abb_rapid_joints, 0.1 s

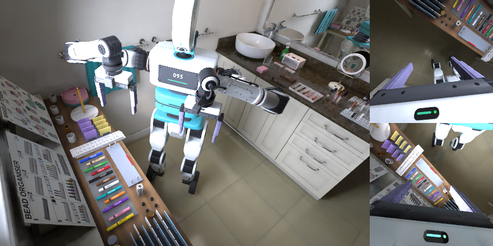R joints 110 40 -75 101 -67 113 -112, 402 -180 385, 0 0 -100, 0 100 0, 128. L joints 109 39 -80 103 111 -108 68, 408 167 353, 0 0 -100, 0 -100 0, 128. Torso joints 401. Base. Camera 1005 210 961, -72 -12 -68, -26 96 10
T_ROB_R: MoveAbsJ [110.5,40.1,-75.1,101.1,-67.5,113.4,-112.1], vmax, fine, tool0;
T_ROB_R: g_MoveTo 128.0;
T_ROB_L: MoveAbsJ [109.5,39.4,-79.7,103.0,110.8,-108.1,68.4], vmax, fine, tool0;
T_ROB_L: g_MoveTo 128.0;
Set_torso [400.7];
Set_base [0.0,0.0,0.0];

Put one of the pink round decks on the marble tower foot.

T_ROB_R: MoveAbsJ [110.5,39.8,-75.1,100.9,-67.6,113.4,-112.1], vmax, fine, tool0;
T_ROB_L: MoveAbsJ [109.4,39.6,-79.6,103.2,110.7,-108.0,68.4], vmax, fine, tool0;
Set_base [0.0,0.0,-4.2];
